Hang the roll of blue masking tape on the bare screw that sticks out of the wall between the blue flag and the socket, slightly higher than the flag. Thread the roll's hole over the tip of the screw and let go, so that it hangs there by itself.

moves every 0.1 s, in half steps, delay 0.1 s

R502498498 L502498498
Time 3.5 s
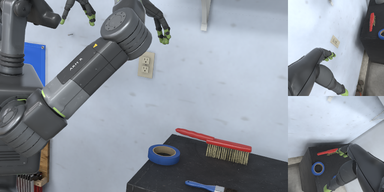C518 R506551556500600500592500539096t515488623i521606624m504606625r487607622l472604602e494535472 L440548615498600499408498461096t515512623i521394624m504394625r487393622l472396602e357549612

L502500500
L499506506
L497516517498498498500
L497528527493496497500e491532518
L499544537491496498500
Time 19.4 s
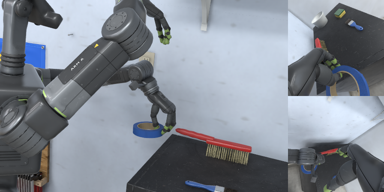C518 R507551556500600500592500539096t515488623i521606624m504606625r487607622l472604602e494535472 L522628567499600501407498538010t516468624i522444625m504443625r488450621l472447609e442607623

L427474558
L428474560
L428472560
L430472560
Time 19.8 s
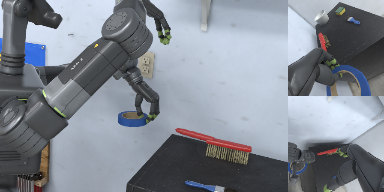C518 R507551556500600500592500539096t515488623i521606624m504606625r487607622l472604602e494535472 L509624578499600501407498538010t516468624i520444625m504443625r488451621l472447609e426605631

L431474557
L430474553e417480525
L430470551504500501500
L430466553506500499500
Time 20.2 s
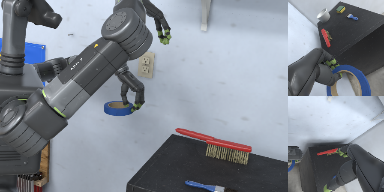C518 R507551556500600500592500539096t515488623i521606624m504606625r487607622l472604602e494536472 L493619591498600502407498538010t516468624i520443625m504443625r488452621l472447609e409602637

L429464556508500499500
L429464556510500498500
L429460556513500496500
L428460552513500496500
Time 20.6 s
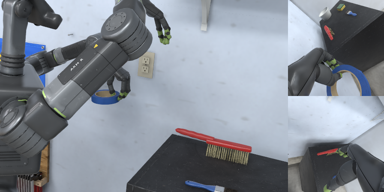C518 R507551556500600500592500539096t515488623i521606624m504606625r487607622l472604602e494536472 L478612603501600509407498537010t516468624i520443625m504443625r488452620l472447609e392598638

L428462550515500495500
L431464545517500495500
L435464544517500495500
L439464544517500495500
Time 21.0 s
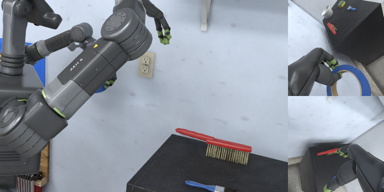C518 R507551556500600500592500539096t515488623i521606624m504606625r487607622l472604602e494536472 L466605612505598519407498537010t516468624i520443625m504443625r488452620l472447609e374593635

L445464545517500495500
L447464542519500492500
L448466540521500492500
L450466536523500492500
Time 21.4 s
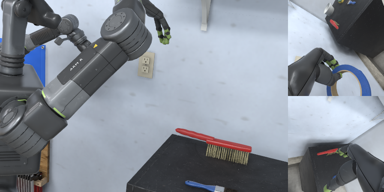C518 R507551556500600500592500539096t515488623i521606624m504606625r487607622l472604602e494536472 L453598623511594533407498537010t516468624i520443625m504443625r488452620l472447609e360590629

L451466533525500491500
L453468531527500491500
L453466531531500490500t500466485i499519492r500504498
L455468531532500488500e441504456
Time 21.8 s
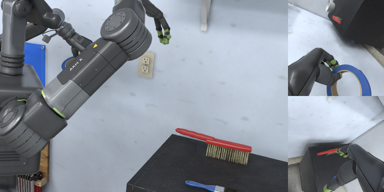C518 R506551556500600500592500539096t515488623i521606624m504606625r487607622l472604602e494536472 L444593630516587547407498537010t516468624i520443625m504443625r488452620l472447609e348588622

L457468530532500488500
L461470530534500488500i504522491r500500499
L465470529534500488500
L467472528534500486500
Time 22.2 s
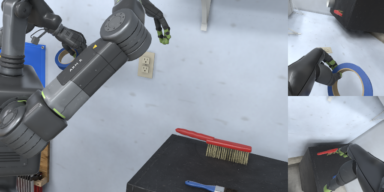C518 R506551556500600500592500539096t515488623i521606624m504606625r487607622l472604602e494536472 L435586638524569568407497536009t516467624i517442626m504444625r488453619l472447609e337590613

L473476529534500486500
L475478531536500487500t499467485i502522490r501502499
L477480531534500488500
L479480528534500488500
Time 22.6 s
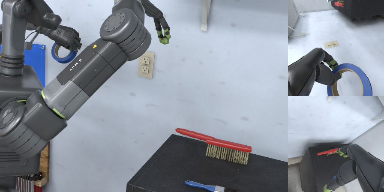C518 R506551556500600500592500539096t515488623i521606624m504606625r487607622l472604602e494536472 L429581645530548583407498535009t515468624i520442626m504443625r488452619l472447609e330595604

L481480528534500486500
L483482528536500485500
L483486528534500486500
L486488525532500488500
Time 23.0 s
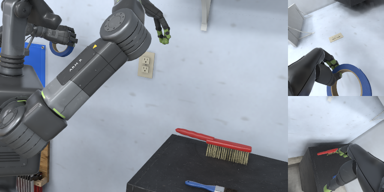C518 R506551556500600500592500539096t515488623i521606624m504606625r487607622l472604602e494536472 L425578652534523591406499535009t515468624i520443626m504443625r489452620l472447609e326602597

L489488520529500491500
L493490516525500491500
L496492513519500492500
L498494511513500496500
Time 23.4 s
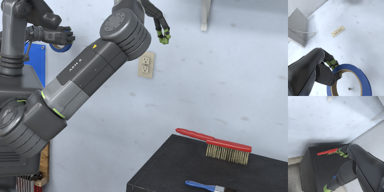C518 R506551556500600500592500539096t515488623i521606624m504606625r487607622l472604602e494536472 L423575656535505594406499535009t515468624i520443626m504443625r489452620l472447609e324608594

L501494506510500498500
L503494504506500499500
hold
hold
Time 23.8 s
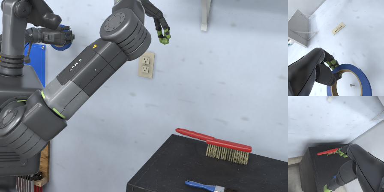C518 R506551556500600500592500539096t515488623i521606624m504606625r487607622l472604602e494536472 L423575657535500594406499535009t515468624i520443626m504443625r489452620l472447609e325609593

L502498498t498467485r500502499
Le502508502
hold
hold
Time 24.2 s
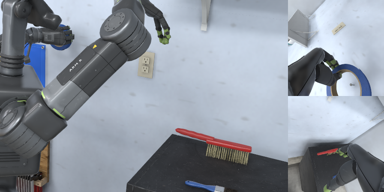C518 R506551556500600500592500539096t515488623i521606624m504606625r487607622l472604602e494536472 L423575657535500594406499535009t515468624i520443626m504443625r488451620l472447609e325610593

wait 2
L506498497
L508498497
L508498497
L506498499
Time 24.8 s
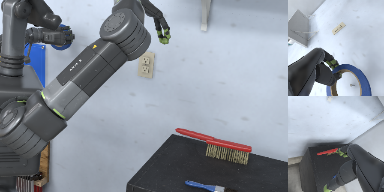C518 R506551556500600500592500539096t515488623i521606624m504606625r487607622l472604602e494536472 L423575657535500594406499535009t515468624i520443626m504443625r488451620l472447609e325610594

hold
hold
L505498503
L508498511
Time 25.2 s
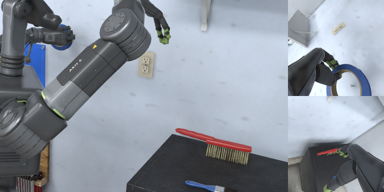C518 R506551556500600500592500539096t515488623i521606624m504606625r487607622l472604602e494536472 L423575657535500594406499535009t515468624i520443626m504443625r488451620l472447609e325609594

L513498516
L518500519
L519500525
L519502527
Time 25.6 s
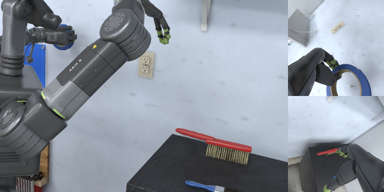C518 R506551556500600500592500539096t515488623i521606624m504606625r487607622l472604602e494536472 L426575661535500594406499535009t515468624i520443626m504443625r488451620l472447609e327608598

L518504529
L518506529
L516506530
L515508526t499468486m500510495
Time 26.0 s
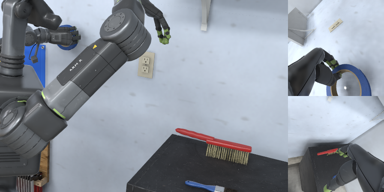C518 R506551556500600500592500539096t515488623i521606624m504606625r487607622l472604602e494536472 L429576668535500594406499535009t515468624i520443626m504443625r488451620l472447609e329606602

L510506521
L509506515
L506502511
L506502509
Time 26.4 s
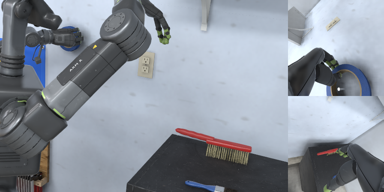C518 R506551556500600500592500539096t515488623i521606624m504606625r487607622l472604602e494536472 L430578672535500594406499535010t515468624i520443626m504443625r488451620l472447609e330605604

L505500505
L507500503
hold
hold
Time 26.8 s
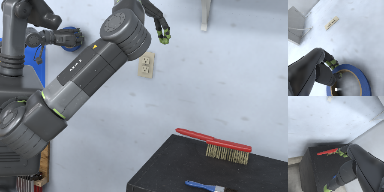C518 R506551556500600500592500539096t515488623i521606624m504606625r487607622l472604602e494536472 L431579674535500594406499535010t515468624i520443626m504443625r488451620l472447609e331605604

hold
L502502500
L502508500e500510498
Re500494500 L502512500
